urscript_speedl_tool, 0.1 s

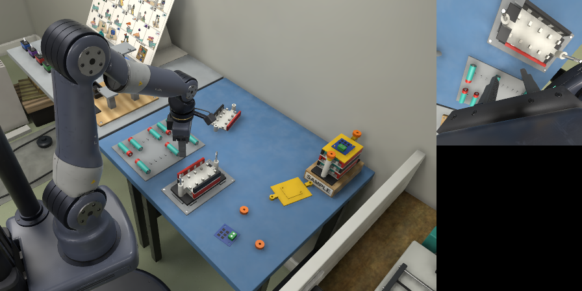R -73 789 801, 0 100 -1, -4 0 -100, 50. Base. Camera 878, 3 70 72, 100 -4 0

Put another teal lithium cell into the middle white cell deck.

speedl(in_tool([-0.113, -0.113, 0.079, -0.01, 0.01, 1.35]), a=5)
rq_move(183)
set_base([0.000, 0.000, 0.00])
